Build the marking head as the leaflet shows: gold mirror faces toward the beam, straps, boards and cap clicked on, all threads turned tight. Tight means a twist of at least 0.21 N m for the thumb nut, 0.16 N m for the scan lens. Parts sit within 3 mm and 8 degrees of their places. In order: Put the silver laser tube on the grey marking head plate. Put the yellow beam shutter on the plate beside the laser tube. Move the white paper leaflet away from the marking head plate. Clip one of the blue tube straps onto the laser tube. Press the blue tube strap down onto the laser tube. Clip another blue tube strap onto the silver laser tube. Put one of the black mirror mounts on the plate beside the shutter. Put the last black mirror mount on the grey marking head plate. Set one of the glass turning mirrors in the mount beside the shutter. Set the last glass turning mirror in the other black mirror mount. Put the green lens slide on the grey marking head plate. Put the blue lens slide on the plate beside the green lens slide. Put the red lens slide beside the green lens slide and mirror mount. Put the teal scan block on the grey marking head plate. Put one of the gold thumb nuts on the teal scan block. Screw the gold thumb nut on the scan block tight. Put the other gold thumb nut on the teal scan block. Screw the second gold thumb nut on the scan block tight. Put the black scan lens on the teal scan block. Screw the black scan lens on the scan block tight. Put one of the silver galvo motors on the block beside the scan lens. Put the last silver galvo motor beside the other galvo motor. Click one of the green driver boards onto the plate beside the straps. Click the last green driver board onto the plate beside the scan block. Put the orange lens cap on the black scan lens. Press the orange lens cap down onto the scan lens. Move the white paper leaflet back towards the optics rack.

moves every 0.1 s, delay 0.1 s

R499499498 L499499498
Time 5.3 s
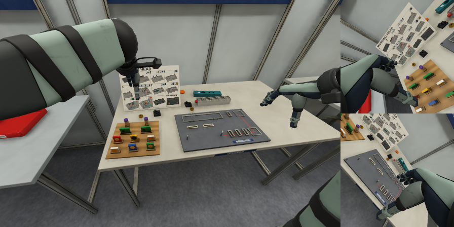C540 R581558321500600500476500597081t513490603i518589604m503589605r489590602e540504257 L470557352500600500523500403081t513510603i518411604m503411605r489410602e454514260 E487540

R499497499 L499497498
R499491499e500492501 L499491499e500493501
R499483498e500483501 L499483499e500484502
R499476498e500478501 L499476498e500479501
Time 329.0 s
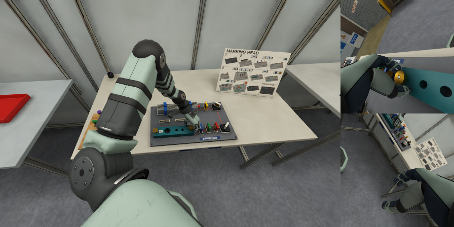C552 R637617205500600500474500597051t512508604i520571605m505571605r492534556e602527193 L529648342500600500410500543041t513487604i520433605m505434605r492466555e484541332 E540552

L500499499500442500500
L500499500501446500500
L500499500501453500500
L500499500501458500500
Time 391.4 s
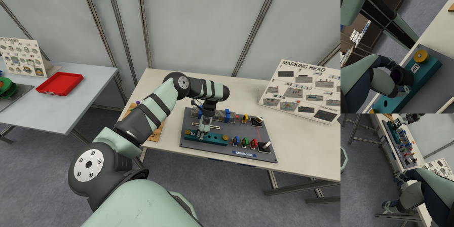C552 R636617205500600500474500597051t512508604i520571605m505571605r492534556e601526194 L540646333500600500526500597041t513487604i520434605m505433605r492466553e504564329 E540552

Lr500500498
L500499498r500500498e507506495
L501500498500504500500t500482497i499509499m500510498r500500498e513503491
L501500498500515499500i499510499r500500498e523499482
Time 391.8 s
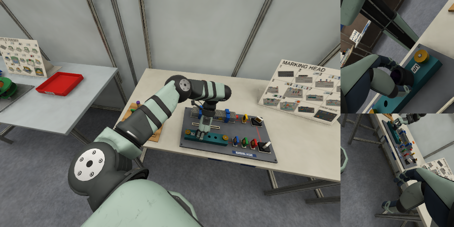C552 R637617205500600500474500597051t512508604i520571605m505571605r492534556e602526194 L540646333500600500526500596041t514488605i520435605m505434605r492466551e506566329 E540552

L500500498500528499500t499479495i498511498m500511497r500499498
L500500498501543500500t500476495i498512498m500512497
L500499499501553500500t499476495r500499499
L499499499500556500500r500499499
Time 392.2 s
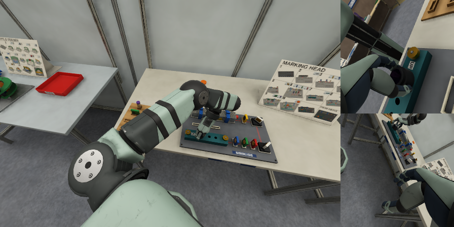C552 R637617205500600500474500597051t512508604i520571605m505571605r492534556e602526193 L541646333500600500568500574041t515488605i520434605m506434605r492466548e517563318 E540552

L499499499500557500500i499513498
L499499498500557500500
L499499498500557500500
L499500498500557500500e501477483
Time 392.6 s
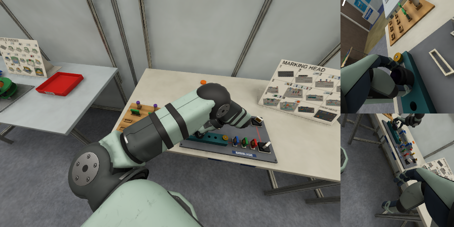C552 R636617205500600500474500597051t512508604i520571605m505571605r492534556e601526194 L541646333500600500600500501041t515487605i521434605m506434605r492465548e525555304 E540552

L498500498500557500500e494481498
L498500499500557500500e487484513
L498500500500557500500e483485518
L499500500500557500500
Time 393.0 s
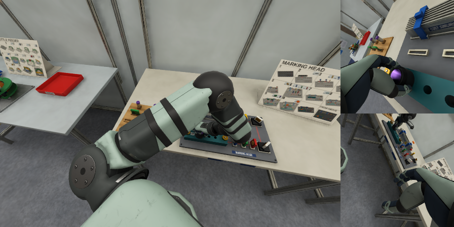C551 R636617206500600500474500597051t512508604i520571605m505571605r492534556e601526194 L541646333500600500568500427041t514487605i521434605m506433605r492465548e523546303 E540552

L498500499500557500500e484480507
L498500499500557500500
L498501499500555500500
L498501499500550499500
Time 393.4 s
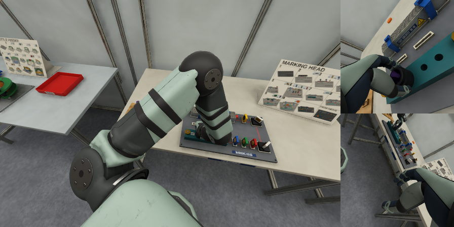C551 R636617206500600500474500597051t512508604i520571605m505571605r492534556e601526194 L541646333500600500492500400041t513487605i521435605m505433605r492465548e515538307 E540552

L498500500500546499500
L498501500499544500500
L498501500499542500500
L498501500500541500500
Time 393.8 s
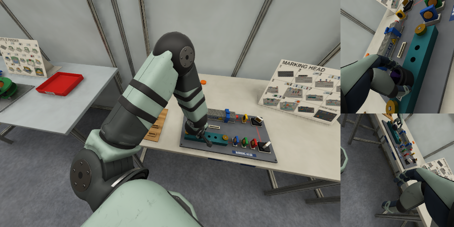C551 R637617206500600500474500597051t512508604i520571605m505571605r492534556e601526194 L541646333500600500432500427041t513488605i521435605m505433605r492465548e502533318 E540552

L498501500500543499500
L498500500500546499500
L499500500499549500500
L500501500499553500500
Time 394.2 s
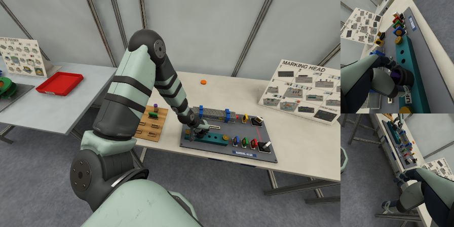C551 R637617205500600500474500597051t512508604i520571605m505571605r492534556e602526194 L541646332500600501402500482041t513488605i521435605m505434605r492465548e486535329 E540552

L500500500500556500500
L499500500500557499500
L499500500500550500500
L500500500499539500500
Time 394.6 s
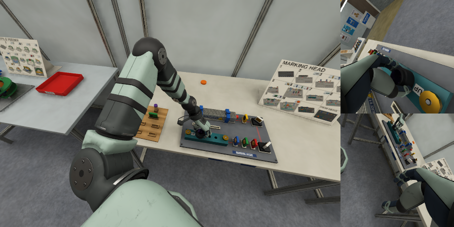C551 R637617205500600500474500597051t512508604i520571605m505571605r492534556e602526194 L541646332501600501418500558041t513488605i521435605m506434605r492465548e486540331 E540552

L500500500499532500500
L500500500500530500500
L499500500500529500500
L499501500500527500500t496475494i498511498m500510498r500499499
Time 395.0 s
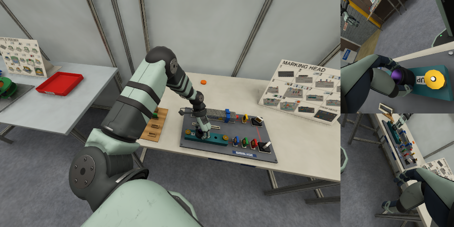C552 R637617205500600500474500597051t512508604i520571605m505571605r492534556e602526194 L541646333501600500453500588041t517488605i521435605m505435605r492465548e494545331 E540552

L499501500500523501500
L499501499500518501500t493476494
L499501499500512500500
L499500499500506500500t491476494
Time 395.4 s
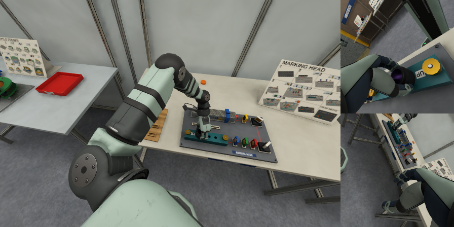C552 R637617205500600500474500597051t512508604i520571605m505571605r492534556e602526194 L541646333500600500480500598040t519488605i519435605m504435605r492464547e499549329 E540552

hold
Lt489476494i500512498
hold
L498500499500506500500t487476494
L498500499500513500500
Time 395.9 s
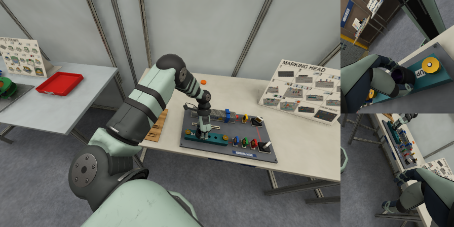C552 R637617205500600500474500597051t512508604i520571605m505571605r492534556e602526194 L541646333501600500483500599040t519488605i520435605m504435605r492464547e500549329 E540552

L498500500500518501500
L499500500500519500500t486476493m502510497
L501500500500515500500
hold
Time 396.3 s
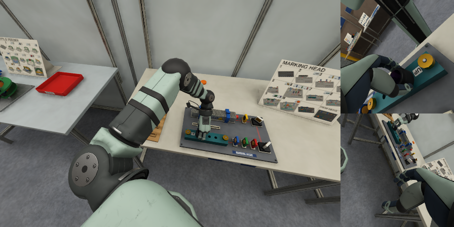C551 R637617205500600500474500597051t512508604i520571605m505571605r492534556e602526194 L540646333500600500505500600039t518487604i520436605m505434606r492464547e504552327 E540552

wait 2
Lt489479495i499510498
Lt495491499i500505500m500506499
Lt499500500i500499500m500500501
Lt499500500m500499500
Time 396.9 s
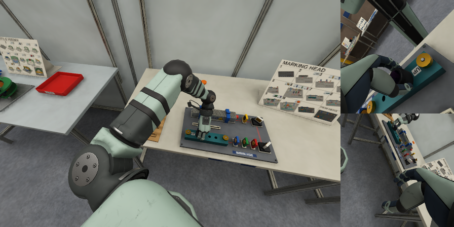C552 R637617205500600500474500597051t512508604i520571605m505571605r492534556e602526194 L541646333500600500509500600039t519486604i521436605m505434605r492464547e505552327 E540552

L502500500t498500500
Lt498500500i499500500m500499500
Lt498500500i499499500m500498500
Lt497504500i499496500m500495500r500500501
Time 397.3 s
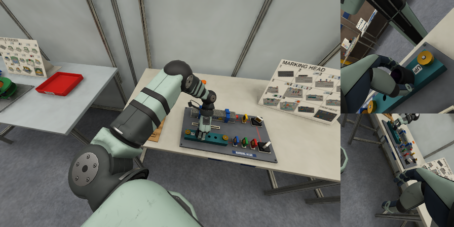C552 R637617205500600500474500597051t512508604i520571605m505571605r492534556e602526193 L541646333500600500510500600044t520489604i521433605m506432606r492464547e505553327 E540552

L498498500t495508500i499491500m500492500r500501504
L498492500t494511500i500490500m500491500r500501504
L496484500t496507500i500494500m500495500r500501504
L493473503500495500500m500498499r500501504
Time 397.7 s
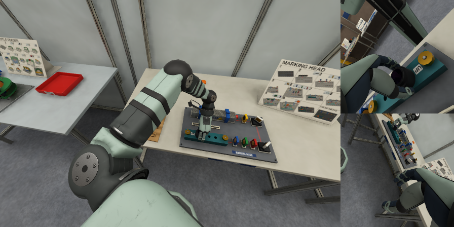C552 R637617205500600500474500597051t512508604i520571605m505571605r492534556e601526194 L541645333500600500510500600060t515496605i520424606m506424606r492465550e504552326 E540552

L488467508500489500500t499500500r500501504
L480474515500480500500r500501503
L473487520500473500500
L470495522499469500500r500500501
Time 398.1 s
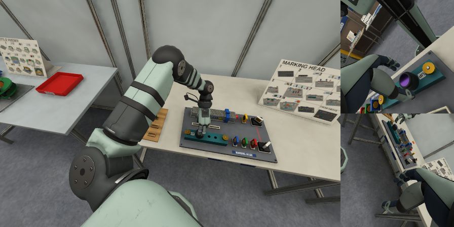C551 R636617205500600500474500597051t512508604i520571605m505571605r492534556e601526194 L536634336500600500494500600064t513499605i520423606m506422605r492466554e496542327 E540552

L470497521499468500500e459490512
L469498521500466500500
L468499522500464500500
L467500523500463500500
